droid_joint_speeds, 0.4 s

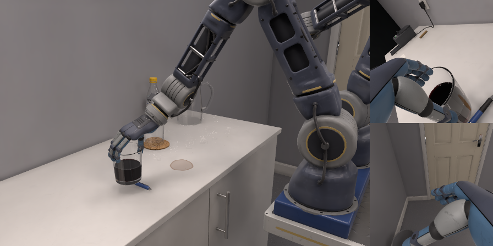R joints 17 -23 -7 142 98 -38 -14, 477 -377 319, 73 -30 -61, -38 -93 0, 81, tips 13 -10 103, 18 89 104, 3 89 105, -11 90 102. L joints 8 22 -2 127 83 -32 -21, 656 310 112, 32 5 -95, -23 -97 -13, 72, tips 12 3 105, 18 -82 105, 3 -81 105, -11 -77 102. Torso joints 464. Camera 65 863 454, 56 -77 -31, -81 -58 0

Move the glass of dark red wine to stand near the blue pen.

[0.00, 0.00, 0.00, 0.00, 0.00, 0.00, 0.00, 0.00, 0.000, 0.000, 0.000, 0.000, 0.000, 0.000, 0.000, 0.000, 0.000, 0.000, 0.000, 0.000, 0.16, 0.22, -0.13, -0.35, 0.33, -0.02, -0.24, 0.29, 0.000, 0.000, 0.000, 0.000, 0.000, 0.000, 0.000, 0.000, 0.000, 0.000, 0.000, 0.000, 0.000]
